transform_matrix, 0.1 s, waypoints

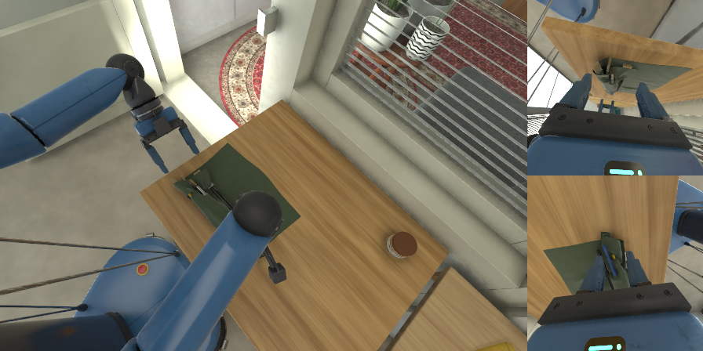R 392 -122 68, 0 2 -100, -100 0 0, 39. L 390 156 69, 0 -68 -73, 100 1 -1, 80. Base. Camera 293 -200 679, 35 27 -90, 76 -65 9
right matrix: 0.000 -1.000 -0.001 0.392 -1.000 0.000 0.018 -0.122 -0.018 0.001 -1.000 0.068; gripper: 0.039
left matrix: -0.010 1.000 0.000 0.390 0.731 0.007 -0.682 0.156 -0.682 -0.006 -0.731 0.069; gripper: 0.080
base: 0.000 0.000 0.000

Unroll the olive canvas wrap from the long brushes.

right matrix: 0.000 -1.000 0.004 0.393 -0.998 0.000 0.062 -0.144 -0.062 -0.004 -0.998 0.060
left matrix: -0.009 1.000 -0.006 0.391 0.736 0.003 -0.677 0.155 -0.677 -0.011 -0.736 0.069
base: -0.001 0.000 0.000
